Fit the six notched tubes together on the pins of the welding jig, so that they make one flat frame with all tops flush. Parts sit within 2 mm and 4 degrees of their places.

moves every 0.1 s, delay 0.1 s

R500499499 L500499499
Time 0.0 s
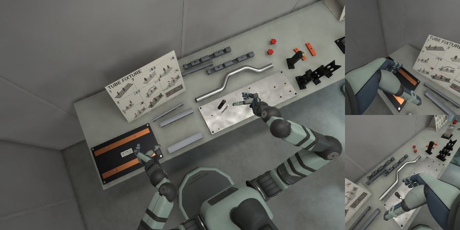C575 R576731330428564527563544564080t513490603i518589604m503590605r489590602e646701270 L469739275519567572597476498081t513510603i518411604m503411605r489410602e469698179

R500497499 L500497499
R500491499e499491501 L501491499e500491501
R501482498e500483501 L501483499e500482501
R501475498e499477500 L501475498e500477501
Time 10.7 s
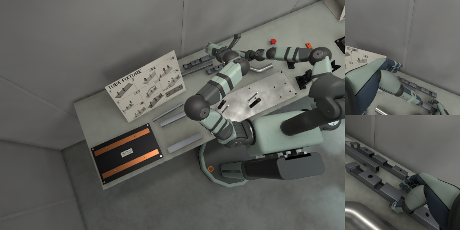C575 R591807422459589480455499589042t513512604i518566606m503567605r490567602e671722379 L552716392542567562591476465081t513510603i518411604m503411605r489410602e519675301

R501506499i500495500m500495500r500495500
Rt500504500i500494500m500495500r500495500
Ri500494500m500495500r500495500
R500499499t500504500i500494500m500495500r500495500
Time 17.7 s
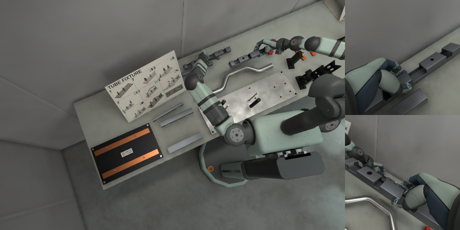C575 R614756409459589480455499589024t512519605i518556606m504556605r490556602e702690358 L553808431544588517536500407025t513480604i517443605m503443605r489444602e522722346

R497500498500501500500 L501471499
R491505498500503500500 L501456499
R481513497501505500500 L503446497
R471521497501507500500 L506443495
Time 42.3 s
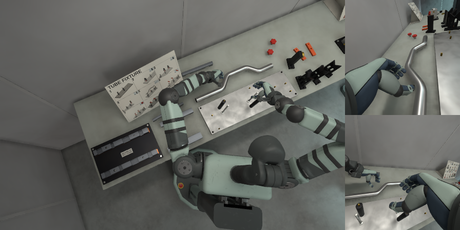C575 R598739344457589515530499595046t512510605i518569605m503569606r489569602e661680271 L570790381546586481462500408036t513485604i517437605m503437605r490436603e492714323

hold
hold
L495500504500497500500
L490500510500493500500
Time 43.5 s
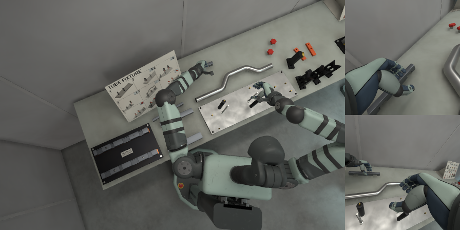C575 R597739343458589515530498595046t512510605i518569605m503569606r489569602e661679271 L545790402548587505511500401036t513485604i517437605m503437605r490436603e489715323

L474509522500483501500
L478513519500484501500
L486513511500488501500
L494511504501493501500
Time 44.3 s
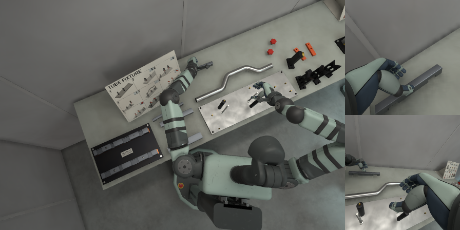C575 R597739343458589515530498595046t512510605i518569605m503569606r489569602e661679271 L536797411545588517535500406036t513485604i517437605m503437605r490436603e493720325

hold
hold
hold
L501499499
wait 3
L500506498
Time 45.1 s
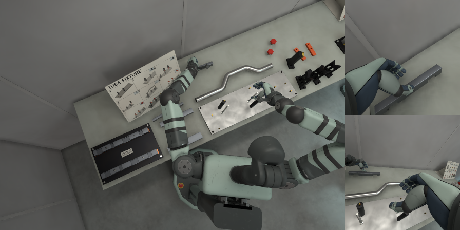C575 R597739343458589515530498595046t512510605i518569605m503569606r489569602e661679271 L536797411545588517535500406036t513485604i517437605m503437605r490436603e493721325

L501513497
L501520498
L501522499t500498500i500501500m500502500r500502500
L500519498t500495500i500504500m500505500r500506500
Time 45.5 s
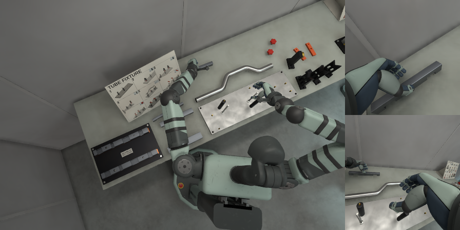C575 R597739343458589515530498595046t512510605i518569605m503569606r489569602e661679271 L536803411545588517535500406036t513485604i517437605m503437605r490436603e495725326

L500512498500499500500
Lt500496500i500504500m500505500r500506500
L500501499500500500500t500497500i500504500m500505500r500506500
Lt500497500i500504500m500505500r500506500
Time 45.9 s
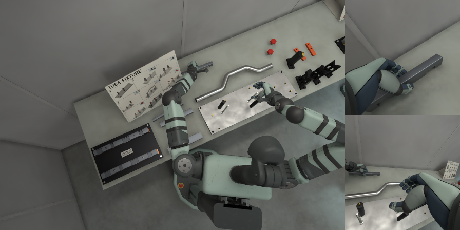C575 R597739343458589515530498595046t512510605i518569605m503569606r489569602e661679271 L537808411545588517536500407026t513480604i517441605m503443605r490443603e496728326

Lt500496500i500504500m500505500r500506500
Lt500496500i500504500m500505500r500506500
Lt500496500i500504500m500506500r500502499
L500499498t500501500i500504500m500500499
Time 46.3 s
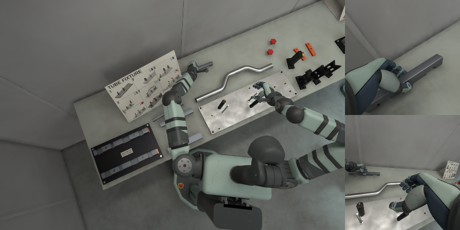C575 R597739343458589515530498595046t512510605i518569605m503569606r489569602e661679271 L536808411545588517535500406018t513478605i517446605m503448606r490449603e496728326

Li500504500r500500499
Lt500496499i500501500m500503499
Lt501488497i500503498m501505499r500501500
Lt501482495i500507497m501507498r500502499
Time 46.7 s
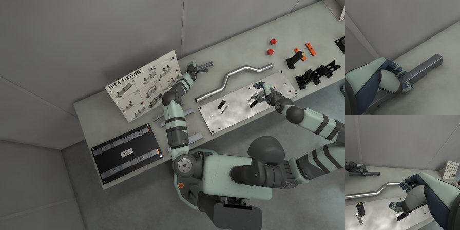C575 R597739343458589515530498595046t512510605i518569605m503569606r489569602e661679271 L537808411545588517535500406017t513478604i517448605m503449605r490449602e496728326

Lt501479494i500509497m501507498
L499496499t501481494m500507497
L499487499
L500474499500498500500i499510497m500508497
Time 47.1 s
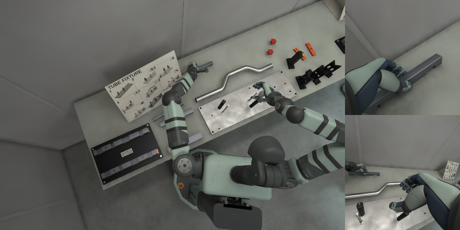C575 R597739343458589515530498595046t512510605i518569605m503569606r489569602e661679271 L536807411545588517535500406015t513476604i518448605m503449606r490449602e495727326

L501457499500495500500e496476496
L500446498500491500500
L500441498500487500500
L501442497500485500500
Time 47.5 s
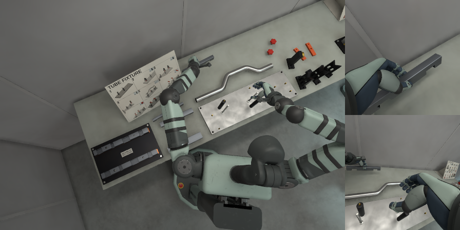C575 R597739343458589515530498595046t512510605i518569605m503569606r489569602e661679271 L536787411543588522546500411015t513476604i517448605m503449606r490449602e494714324

L501443496500485500500
L500451487500484500500
L497473467500484501500
L495492449500484501500
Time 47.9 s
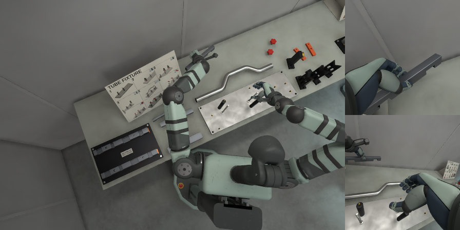C575 R597739343457589515530498595046t512510605i518569605m503569606r489569602e661679271 L536768405536588531565500424015t513476604i517448605m503449606r490449602e497702320

L494501442500485500500
L495506445500485500500
L496516453500486501500e514495500
L497522466500488501500e524495501
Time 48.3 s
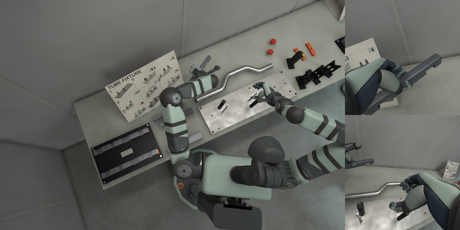C575 R597739343458589515530498595046t512510605i518569605m503569606r489569602e661679271 L534771383529588539580501440015t513476604i517448605m503449606r490449602e497697318

L498522481499491500500e525496501
L499515491499494500500t500482494m501509496r500501500e520498501
hold
L499501498
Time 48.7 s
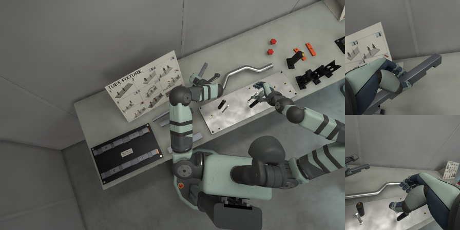C575 R597739343457589515530498595046t512510605i518569605m503569606r489569602e661679271 L534778378525588541585501447015t513476604i517448605m504449606r490449602e505695318

hold
hold
B498501501
B488503507
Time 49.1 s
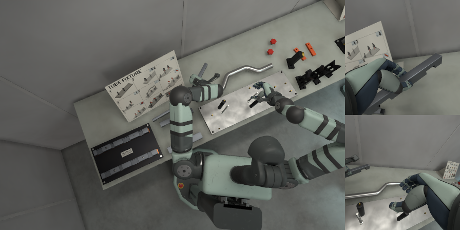C575 R597739343457589515530498595046t512510605i518569605m503569606r489569602e661679271 L533778378525588541585500447015t513476604i517448605m504449606r489449602e505695318

B475506515
B470507518
B476506514
B487503507
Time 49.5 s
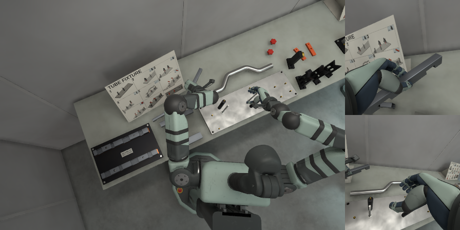C575 R588738332457589514526497597046t512510605i518569605m503569606r489569602e656679265 L523777365523588542587501451015t513476604i517448605m504449606r489449602e498695305

B486504508
L504504508 B478507513
B472508516
B477507513
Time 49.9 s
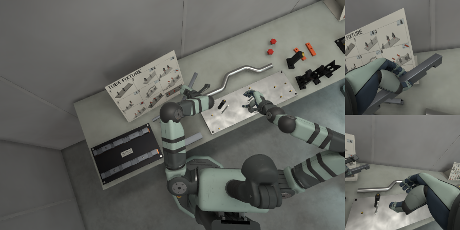C575 R583740330456589511523499597046t512510605i518569605m503569606r489569602e652680260 L517780359521589541589500454015t513476604i517448605m504449606r489449602e492695295

B486504507
B486505508
B477508513
B472509517
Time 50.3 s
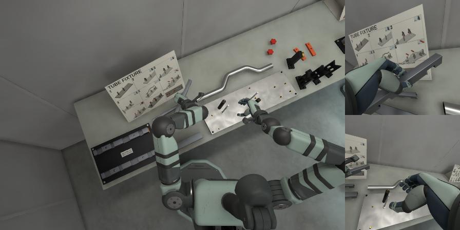C575 R577740322456589510520499598046t512510605i518569605m503569606r489569602e647680256 L510779350520588542590500457015t513476604i517448605m504449606r489449602e487696285

B478507513
Lm500510495r500502500 B487505508
B485506508
B477509514
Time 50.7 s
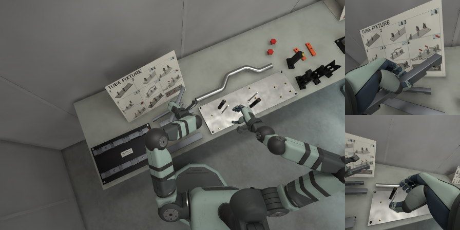C575 R569738312456589510517497599046t512510605i518569605m503569606r489569602e643679251 L502778338519588544591500460015t513476604i517448605m503449606r489450602e482695275

B472511517
Lr501503499 B479508514
B487505508
B486506508
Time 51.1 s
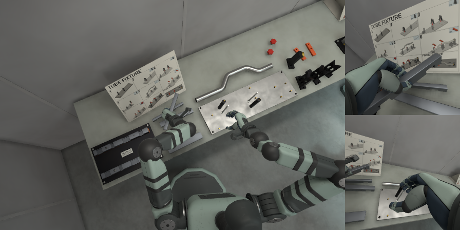C575 R561738302456589508513497599046t512510605i518569605m503569606r489569602e638679245 L493777326517588545593500463015t513476604i517448605m503450605r490450602e476695263

B478510512
B473512516
B478509513
B487506508
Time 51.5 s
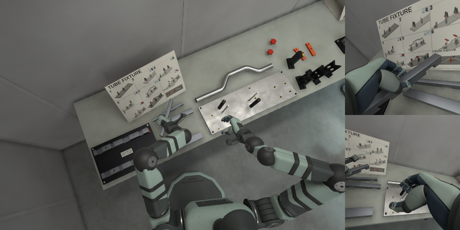C575 R554739295455589506509498600046t512510605i518569605m503569606r489569602e633679238 L485778316515588545594500467015t513476604i517448605m503450605r490450602e470695251

B487507508
B478511513
B473513516
B479510513
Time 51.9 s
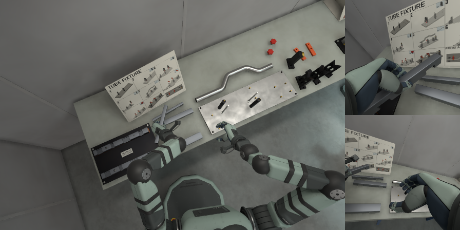C575 R548740289455589503506499600046t512510605i518569605m503569606r489569602e628680233 L478780307514589545595500470015t513476604i517448605m503450605r490450602e465695240

hold
hold
hold
hold
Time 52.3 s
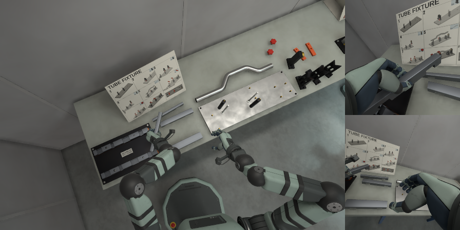C575 R545739284455589504505498600046t512510605i518569605m503569606r489569602e626680232 L475778302514588546596500471015t513476604i517448605m503450605r490450602e463696237

hold
hold
hold
hold
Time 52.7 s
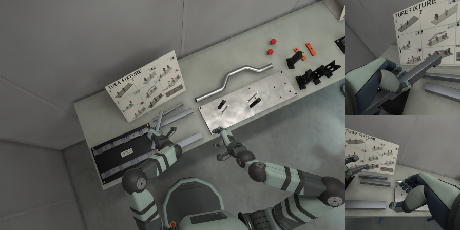C575 R546738284455589504505498600046t512510605i518569605m503569606r489569602e627679231 L475778302513588546596500471015t513476604i517448605m503450605r490450602e463695236

hold
hold
L497500496500497500500t499482495i500509497r500501500
L493500491500493500500e507498501
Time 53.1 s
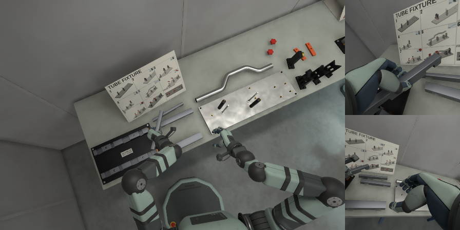C575 R546739285455589504505498600046t512510605i518569605m503569606r489569602e626680232 L475779302513588545596500472015t513476605i517448605m503450605r490450602e463695237

L487502486500488500500e513496502
L483504483500484501500e516497503
L481507482500482501500e516499503
L481508482500481500500e516501504
